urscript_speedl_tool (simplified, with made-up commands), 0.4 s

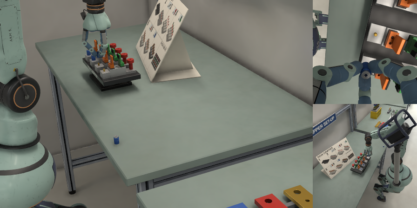R -237 576 1645, -5 100 1, 99 5 11, 8, tips 0 -12 145, 12 7 145, -10 5 145. Base. Camera 724, -3 43 90, 100 6 0

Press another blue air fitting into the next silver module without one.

speedl(in_tool([0.091, -0.005, 0.050, 0.02, 0.01, -0.80]), a=5)
rq_move(255)
set_thumb([0.000, 0.000, 0.000])
set_index([0.000, 0.000, 0.000])
set_middle([0.000, 0.000, 0.000])
set_base([0.000, 0.000, 0.000])
